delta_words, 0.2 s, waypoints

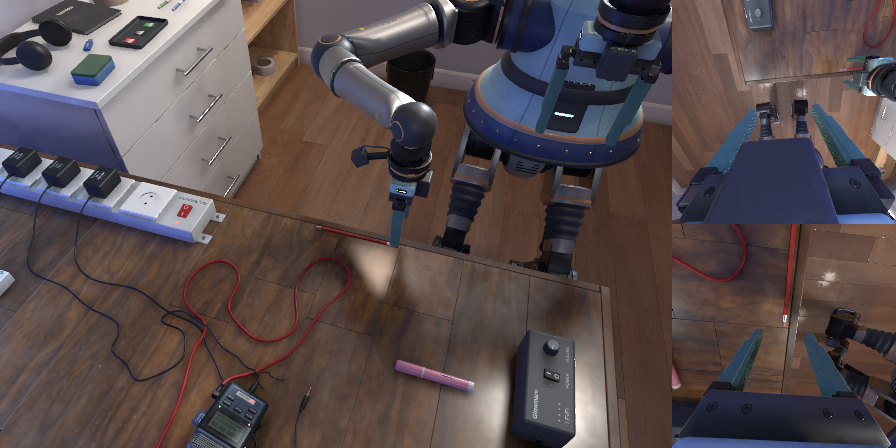R 115 664 584, 0 100 0, 31 0 95, 61. L 327 400 526, 0 100 0, -95 0 31, 80. Camera 729, 0 75 66, 100 0 0

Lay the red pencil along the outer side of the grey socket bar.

R left 5 down 25 away 3 tipaway 0 close 36 L right 0
